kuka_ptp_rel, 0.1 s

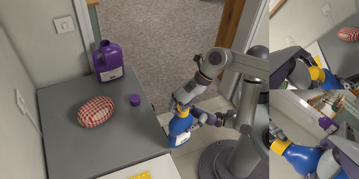R joints -58 57 103 66 -86 53, 507 129 1027, 89 46 3, 46 -89 0, 59, tips 16 10 137, 26 85 138, 6 86 138, -15 84 134. L joints -37 20 91 -53 69 72, 519 134 1144, -1 4 -100, -92 -38 -1, 40, tips 17 -21 137, 25 -76 138, 6 -78 138, -11 -27 70. Camera 703 725 2013, -1 -63 -78, -100 7 -5

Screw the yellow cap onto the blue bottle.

R: PTP_REL {A1 1.13, A2 -1.69, A3 3.96, A4 -5.00, A5 1.75, A6 2.78}
R: GRIP(44.1)
L: PTP_REL {A1 0.55, A2 -1.03, A3 0.82, A4 1.07, A5 -2.61, A6 -4.25}
L: GRIP(25.3)
